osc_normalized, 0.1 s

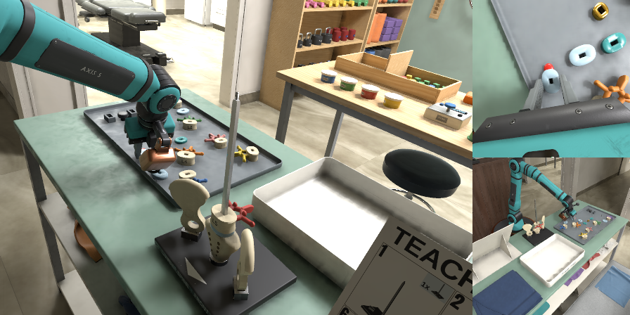R 669 300 780, 4 39 -92, 99 -12 -1, 33. Camera 337 -446 1268, 56 65 -52, 79 -60 10

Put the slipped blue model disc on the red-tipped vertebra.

[0.003, -0.002, 0.015, 0.000, 0.000, 0.000, 0.58]
